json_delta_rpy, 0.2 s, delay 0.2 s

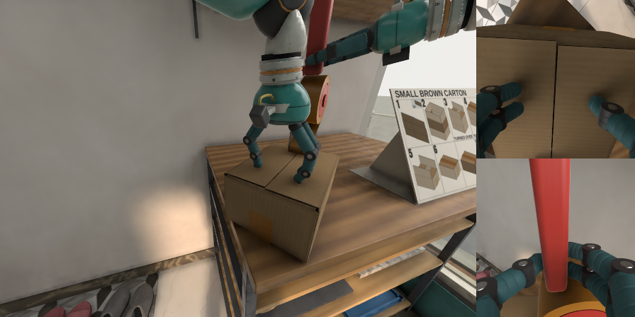R 601 -91 322, 54 80 -24, 84 -51 18, 15, tips 0 -17 144, 12 15 146, -12 15 146. L 486 -23 131, 12 -8 -99, 46 89 -2, 68, tips 0 43 145, 12 -42 146, -12 -41 147. Base. Head 8 24. Camera 198 13 271, 91 13 -40, 14 -99 0

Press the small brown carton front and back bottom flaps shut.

{"right": {"position": {"x": -11.0, "y": 5.4, "z": 0.0}, "grip": 0.01}, "left": {"grip": 0.52}}
